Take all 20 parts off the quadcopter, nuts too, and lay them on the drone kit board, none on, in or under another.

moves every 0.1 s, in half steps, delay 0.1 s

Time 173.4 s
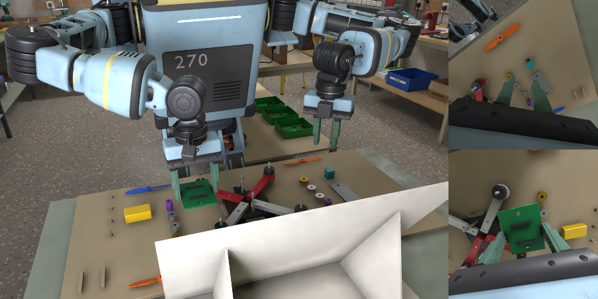C527 R475608411500600500404500472070e400532428 L560602456500600500588500452033e618547508

R391514462e419504529
R411538465e441514526
R434562469
R466572480
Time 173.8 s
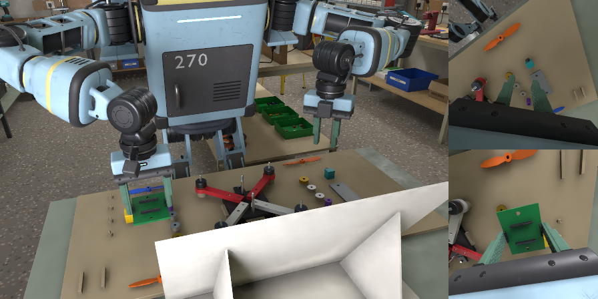C527 R454614403500600501404501472070e387535433 L560602456500600500588500452033e618547508

R491566490
R501548498
R502530501
R500514502
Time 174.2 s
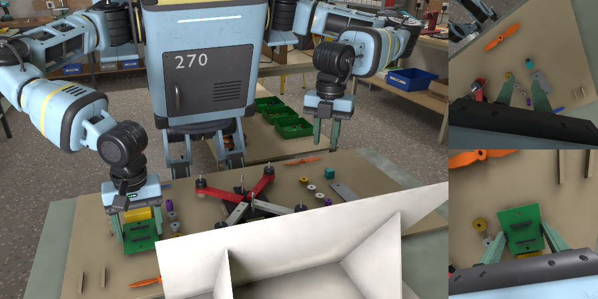C527 R452626401500600501404500472070e389541432 L560602456500600500588500452033e618547508

hold
hold
R500502500500500500514 L484502496
L465504491
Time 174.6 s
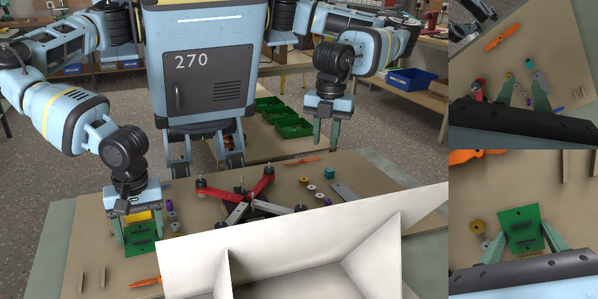C527 R452627401500600500404500472070e389541432 L560602456500600500588500452033e617548507

L441506486
R500498498 L421506483
R500482498 L406508481
R501458498 L400508480e435514424
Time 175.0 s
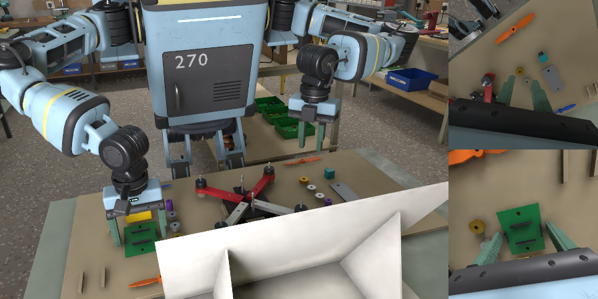C527 R451627401500600501404500472084e388540432 L546604453500600500588500452033e608552493

R504426499500494500500 L402508480
R508404500500482500460 L408508480
R534422504500450500460e513460493 L432508484
R561454505500414500460e543474481 L460506490
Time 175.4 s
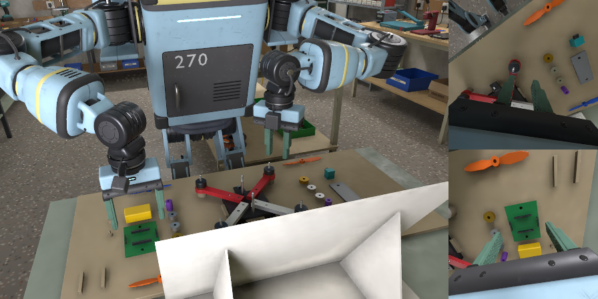C527 R453610400500600500408500462070e388532432 L525606448500600500588500452033e594554480

R574480506500396502470e559490474 L484504494
R576492505500392500500e560498478
R574498508500390500500e561502480
R574494508500390500500e564500484
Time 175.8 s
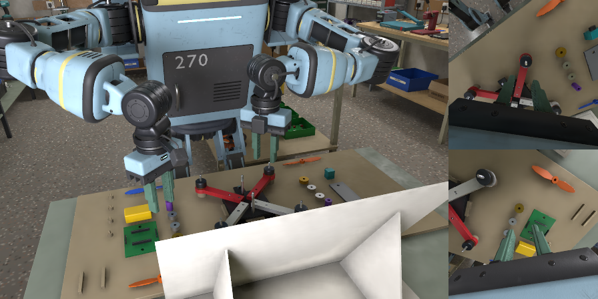C527 R469606402500600500462500408033e401531427 L522606447500600500588500452033e592555479

R574500506500390500500e564506486
R574498500500390498500e565504489 L500498500
R573506502500390500500e568508491
R573504502500392500500e569508495
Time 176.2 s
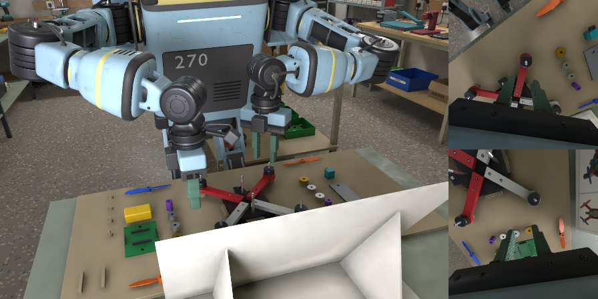C527 R485606403500600500543500410033e416532425 L522606447500600500588500452033e592555479

R563504502500408500500e559508497
R548498502500432498500
R525498502500464498500
R508498500500488500500
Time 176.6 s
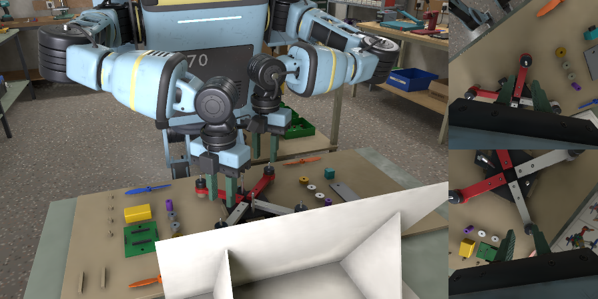C527 R498606404500600500587500450033e426533425 L522606447500600500588500452033e592555478

hold
hold
R502520501 L500522498
R503540503 L499544496
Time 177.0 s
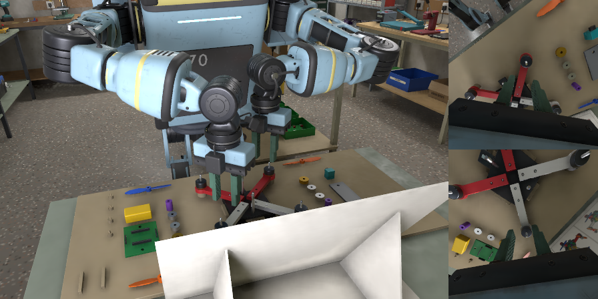C527 R498607404500600500588500452033e426534425 L521606447500600500588500452033e592556479

R503560503 L499562496
R500566500 L499568494
R500558500 L497558497e493520506
R500536498 L498538499
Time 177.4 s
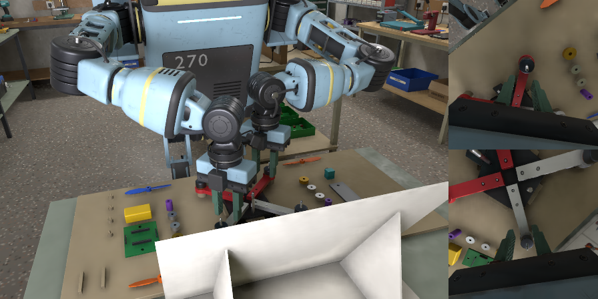C527 R498620404499600500588501452033e429542425 L521620446500600501588500452033e590562480

R502516500 L500516498
hold
R500498500 L500500500
R498498499500500498476 L500500500500500500476
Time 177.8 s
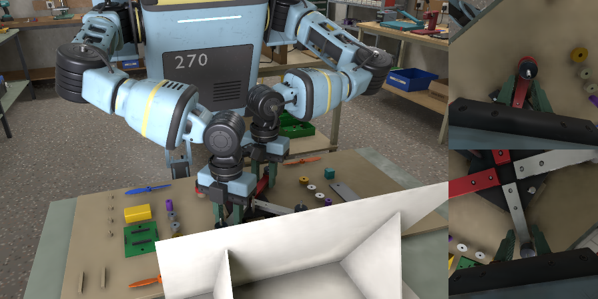C527 R499623404500600500588500452033e429543426 L521623446500600500588500452033e590563480

hold
R500500500500500500500
hold
R502498500 L500498502
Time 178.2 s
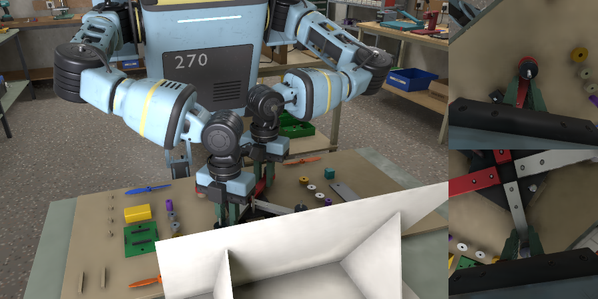C527 R498623404500600500588500452019e428543426 L521623446500600500588500452019e590563480

R502488500 L500486502
R502474500 L502472500
R500462500 L502464501
R498464500 L502464501
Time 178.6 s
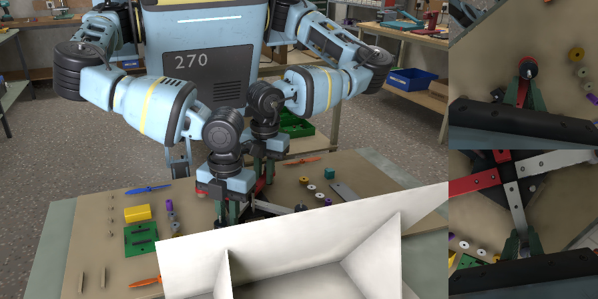C527 R498619404500600500588500452019e428540425 L521619446500600500588500452019e591561480

R498478499 L500476502
R498492499
hold
hold
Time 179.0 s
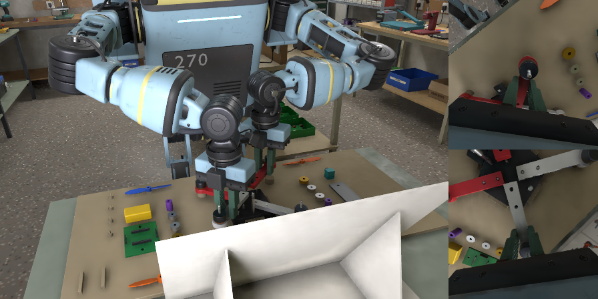C527 R498615404500600500588500452019e427538425 L521615447500600500588500452019e591559480

R483500492500510500500 L517498508500510500500
R462502481500522500500 L540498521498522500500
R433500464500540500500 L570500540498538500500
R409500451500554500500 L593502555500552500500
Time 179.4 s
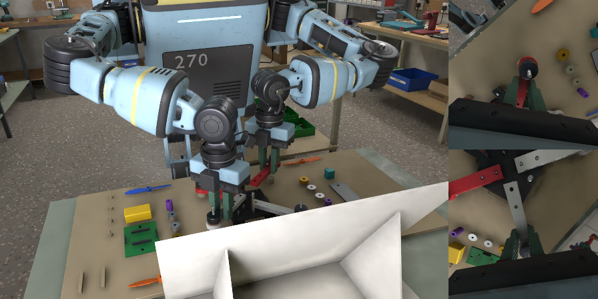C527 R492615401500600500581500442019e420538425 L527615450500600499581500442019e599558486

R397500446500560500500 L600502561501560498500e583466582
R395504444500562500500 L600502561501562498500e576462588
R398510441500560502500 L597508558500560500500
R412522446500552502500 L586522552502554500500
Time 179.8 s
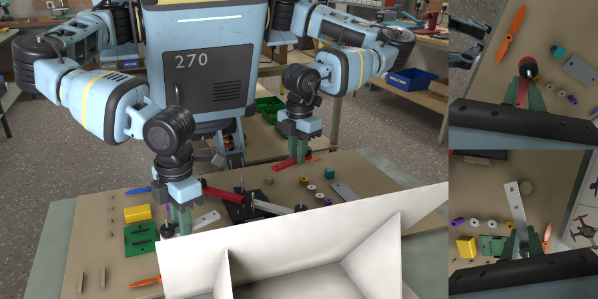C527 R470616388500600500547500412019e405538427 L549616463500600499548499412019e616551506

R447538464498532500500e485514504 L554542534502534500500
R481554484498512500500e506522500 L522554513500514500500
R499550496e515524500 L505546503
R502530500500500500500e508514500 L498528500
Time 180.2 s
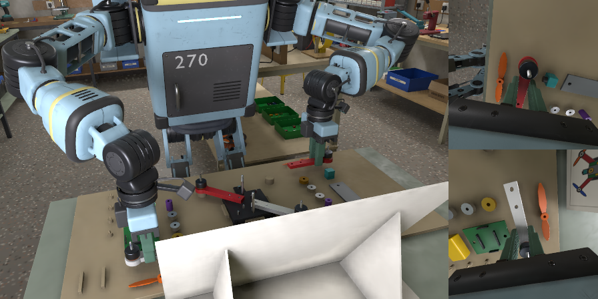C527 R460625382499600500528500404019e405543427 L559625469500600500528500404019e619552514

R502512501 L498512500
L498504500
R500506502
hold
R500500500 L500500500
hold
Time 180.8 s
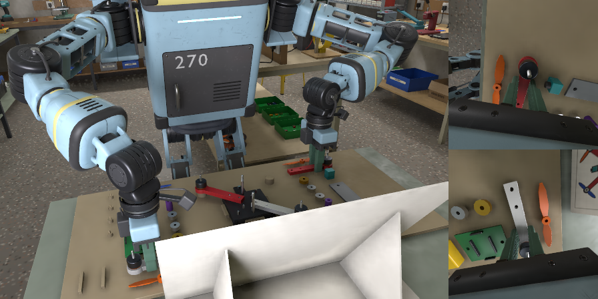C527 R461627382500600500528500404019e405543427 L559627469500600499528500404019e619553514

hold
hold
R500500500500500500515 L500500500500500500514
R500500500500500500512 L500500500500500500512
hold
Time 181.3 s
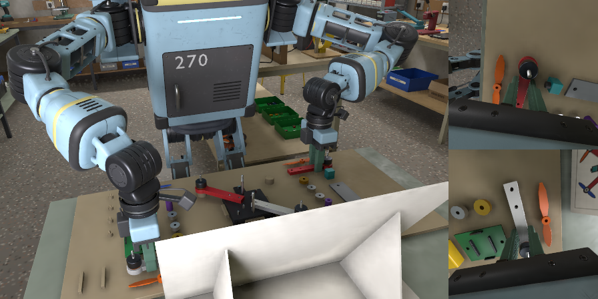C527 R461627382500600500528500404031e405543427 L559627469500600499528500404031e619553514

hold
hold
R500490500 L501488498
R500476500 L501472498
R502446500 L500440498
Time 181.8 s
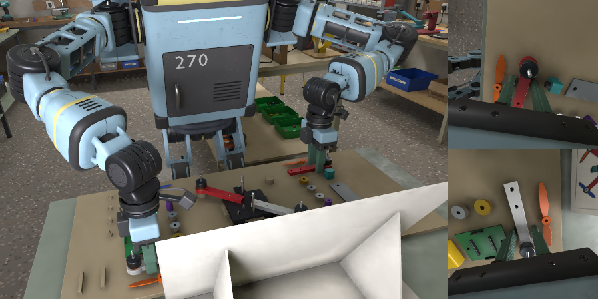C527 R461625382500600500528500404031e405542427 L559625469500600499528500404031e619552514

R503418503500502500505 L493412498500502500505
R513416528500512500500 L481416476500510500500
R525434558500522500500 L468438446500522500500
R537464579502532500497 L456464418502532500497
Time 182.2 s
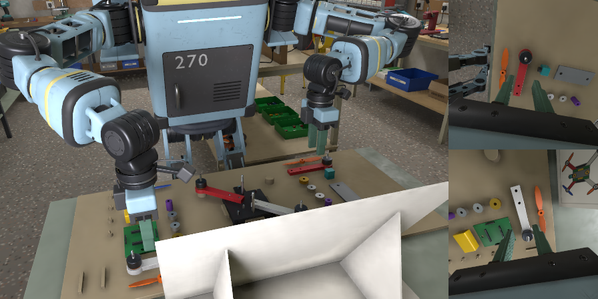C527 R463609386500600499522499403036e400533428 L556609465500600499523499403036e618546508

R550490588502538500500 L450484403502538500500e449492408
R552504598500540500500 L449498399500542500500e442494412
R552502604500542500500e519490495 L451500399498542500500
R553500602502542500500 L451504399498540500500
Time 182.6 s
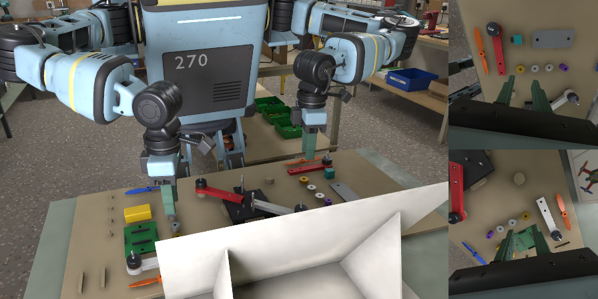C527 R473607406500600499494499400033e402531427 L546606444500600500494500400033e606545488

R556500597502542500500 L449508397498540500500
R553502594502540500500 L451508399498540500500
R548500591500538500500 L459500403498538499500
R535500574500530500500 L468498426498530499500
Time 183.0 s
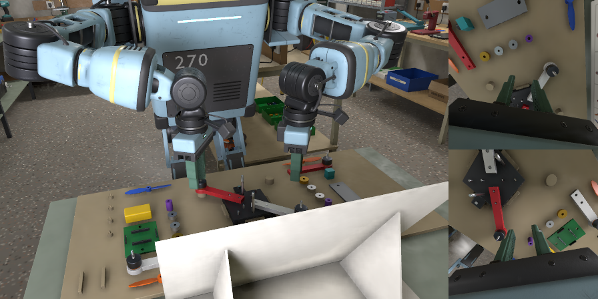C527 R484607428500600500464500407033e411532425 L535607422499600500464500407033e589546474

R523500548502520500500 L477500452498520500500
R512500524502510500500 L490500476498510500500
R504500509500504500500 L498500492
hold
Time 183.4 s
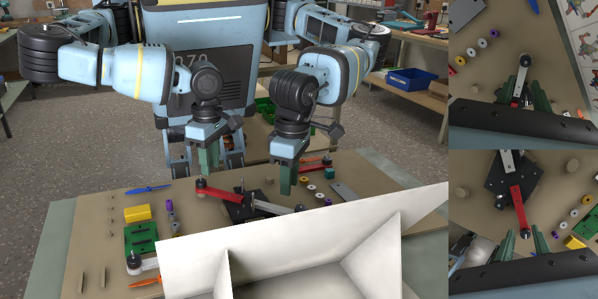C527 R489607437500600500452500412033e415533425 L531606413500600500452500412033e583545470

L500502500
R500502498
R501514498 L500516500
R502530500 L499534504
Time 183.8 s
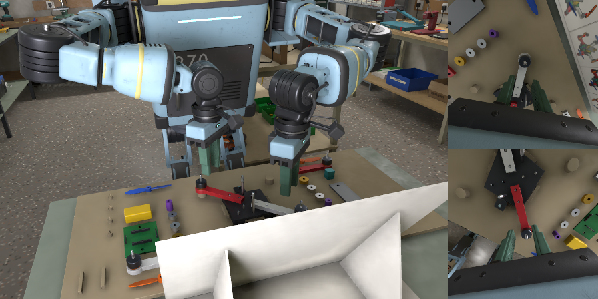C527 R489608437500600500452500412033e415533425 L531608413500600500452499412033e583546470

R500552500e508524500 L499556504
R500568500500502500500e509532502 L499570504
R498562500e507534502 L500562502
R498542500e502524501 L501538498
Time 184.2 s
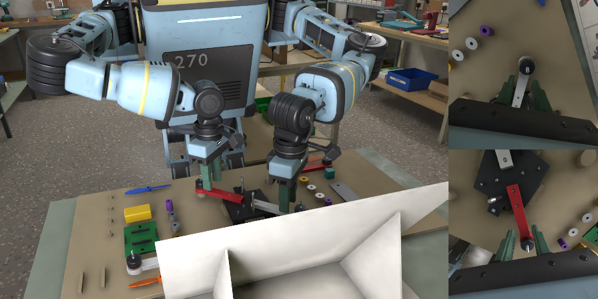C527 R489620437500600500451500413033e417540425 L531621414500600500452500412033e581553471

R498522500 L502520500
hold
L500500500
R500500500500500500476 L500500500500500500476
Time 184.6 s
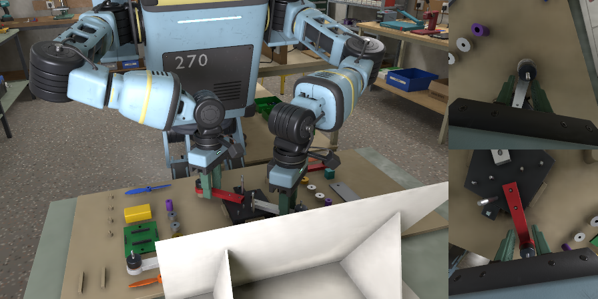C527 R488623437500600500451500413033e417542425 L531623414500600500452499412033e581554471

hold
hold
hold
L500498500
R500488500 L500488500
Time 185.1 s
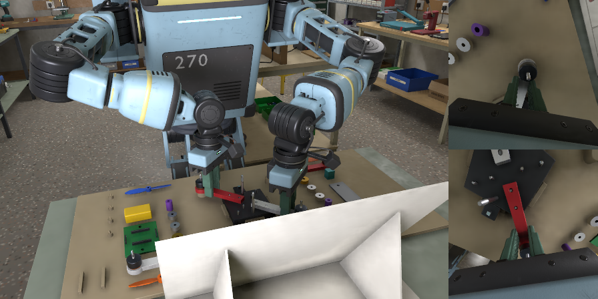C527 R488623437500600500451500413019e417542425 L531623414500600500452500412019e581554471

R500474500 L500474500
R500464502 L500464500e505476497
R500460502 L500462500e505474497
R500472502 L500474500
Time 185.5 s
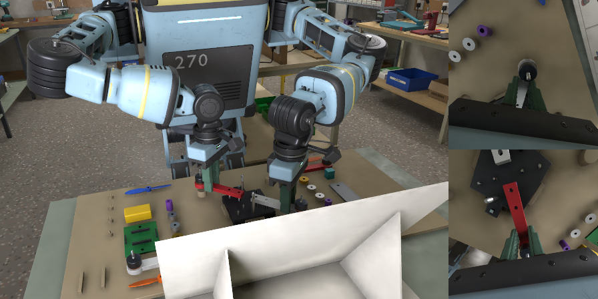C527 R489617437500600500451500413019e416538425 L531617414500600499452499412019e582550471

hold
hold
hold
R482498501500490500500 L519500503500490500500
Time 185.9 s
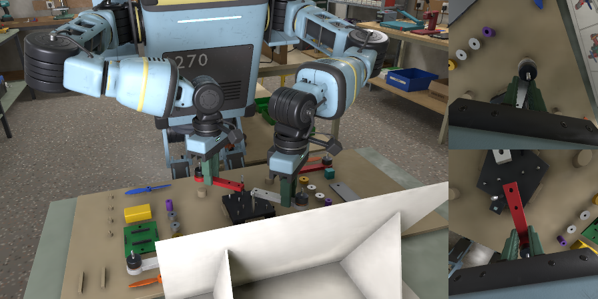C527 R488615437500600500451500413019e416537425 L531615414500600500452500412019e583549471

R457498501500478500500 L545500505500478500500
R421500500500460500500 L580500504500462500500
R394500496500446500500 L608498503500448500500
R381500495500438500500e385478534 L621496504500440500500e563492544
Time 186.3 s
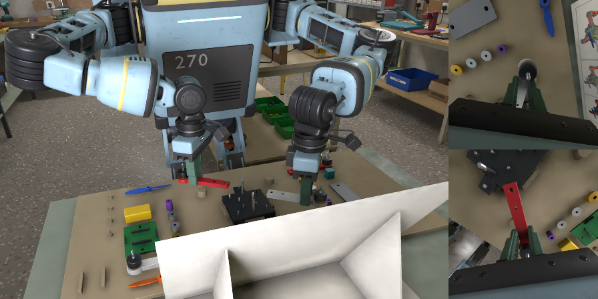C527 R473615437500600499478499403019e400535428 L548615415500600499478499402019e592549477

R379500496500436502500e387476543 L622498502500438500500e554490542
R387506494500440502500e393486550 L616506501500440500500e545496538
R399518491502448501500e408494551 L602520503502448500500
R436542494502466501500 L565542502500468500500
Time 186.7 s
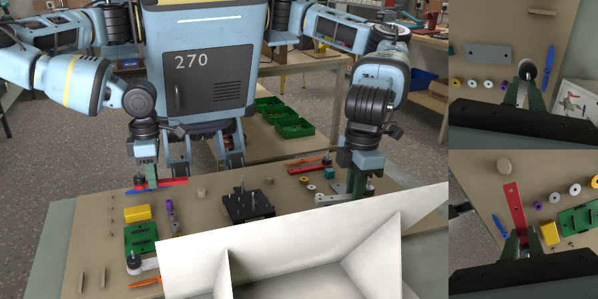C527 R448617435500600500522500402019e377532438 L572617416500600500522500402019e602549485

R474558496500486500500 L525554500500486500500
R496552499 L506550500
R502530500 L500530500
R502512501 L499514502
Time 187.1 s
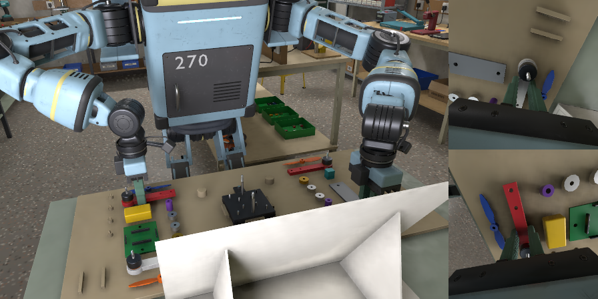C527 R445627435500600500528500404019e376537439 L576626416500600500528500404019e601553486

R500504502
hold
hold
R500500500500500500514 L500500500500500500515
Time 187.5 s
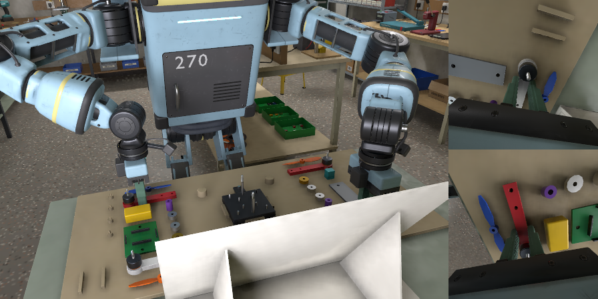C527 R445627435500600500528500404019e376537438 L576627416500600500528500404019e601554486

R500500500500500500512 L500500500500500500512
hold
hold
R500498500 L500498500
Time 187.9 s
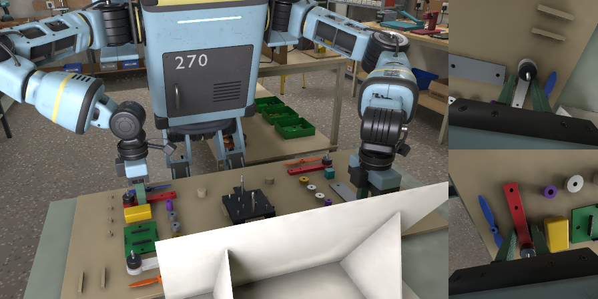C527 R445627435500600500528500404031e376537438 L576627416500600500528500404031e601554486

R500482498 L500484498
R498460499500498500500 L498464499
R496430501500494500500 L498432500
R495406503500482500529e477450516 L498410509500494500529
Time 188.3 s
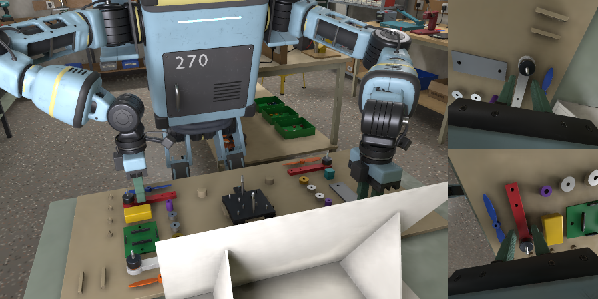C527 R445619435500600500530500404031e374533440 L575619416500600500528500404031e603550486

R502398501500448500500e486442512 L487404528500476500500
R513404501500414500500e500448506 L474416552500454500500
R519418501500396502500 L468434570500434500500
R519432501500390502500 L463448580500422500500e535478539
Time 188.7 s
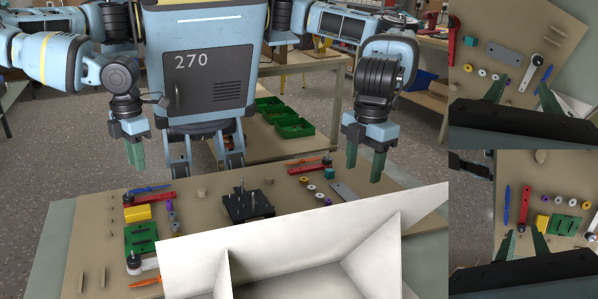C527 R447597435500600499576499435031e372522442 L571600426500600498557499418060e610542493

R517442502500388502500e511472495 L462460592502416501500e533484539
R519442501500392500500e512468497 L463458596502416501500
R517448502500404500500 L463456596502416501500
R513460501500424500500 L462460594502416501500
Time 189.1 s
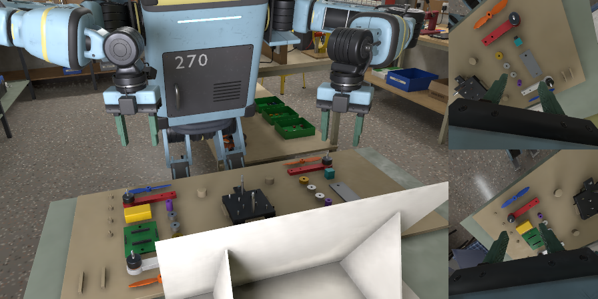C527 R450585436500600499600500509060e375516441 L562591446500600499594499467060e616539501

R506478499500458500500 L463460590502418501500
R502492500500486502500 L464460584500424502500
L471472563500442502500
L481486540502462501500
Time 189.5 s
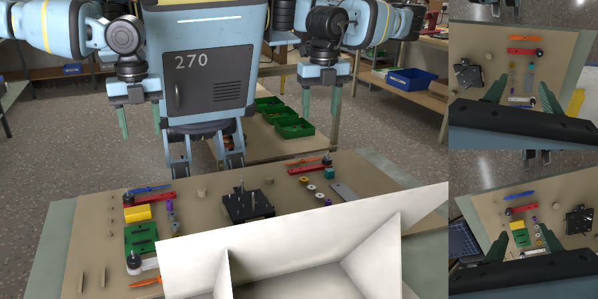C527 R451582436500600499596500528060e375515441 L555582463500600498598500520060e619537506

R500502498 L490496519502482500500
hold
L498500500502500501500
hold
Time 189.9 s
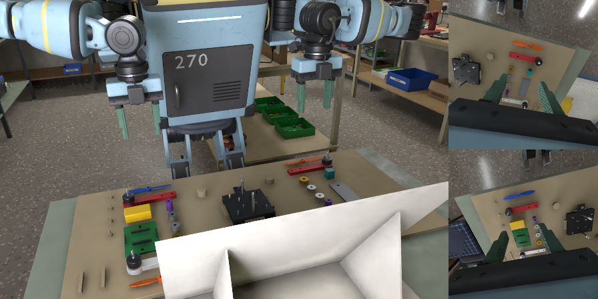C527 R451582435500600499596500528060e375515441 L554582465500600500596500528060e619537506

hold
hold
hold
hold
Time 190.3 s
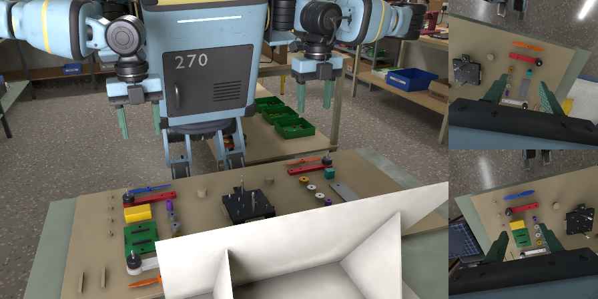C527 R451582435500600499596500528060e375515441 L554582465500600500596500528060e619537506

hold
hold
hold
hold
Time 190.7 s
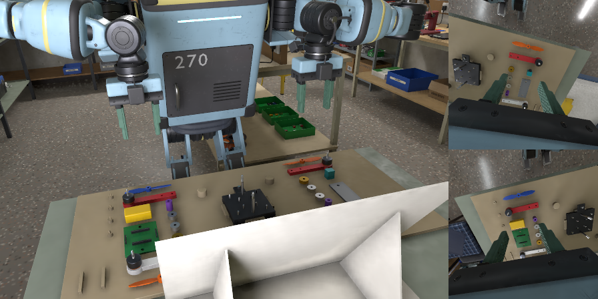C527 R451582435500600499596500528060e375515441 L554582465500600500596500528060e619537506

done
